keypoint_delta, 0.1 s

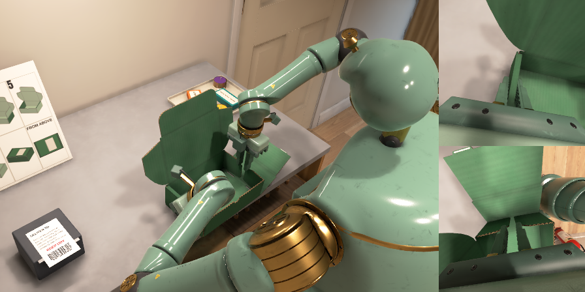R 143 880 907, -1 100 0, 71 0 -70, 18. L -32 923 773, -41 81 43, 71 -1 70, 14. Base. Camera 954, 6 67 74, 100 -8 0

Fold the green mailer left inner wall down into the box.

R500508501498500502504499496 L498514501497501495503500502 B500500500
